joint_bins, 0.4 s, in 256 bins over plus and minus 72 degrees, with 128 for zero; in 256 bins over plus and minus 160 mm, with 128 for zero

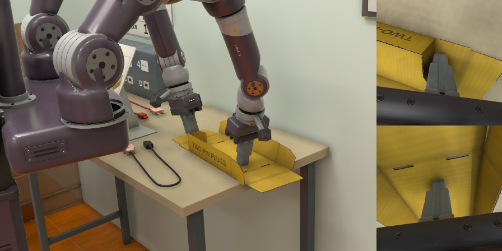R joints -10 43 35 82 41 24 -122, 450 -61 817, -1 27 -96, -100 -6 0, 0. L joints -3 19 63 83 62 16 -53, 403 119 825, 12 -25 -96, -7 96 -26, 0. Torso joints 731. Base. Camera -191 -1170 1374, 39 86 -34, 90 -43 -7

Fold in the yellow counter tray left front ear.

128 128 130 126 127 128 129 0 116 131 125 129 139 125 129 0 130 128 128 128
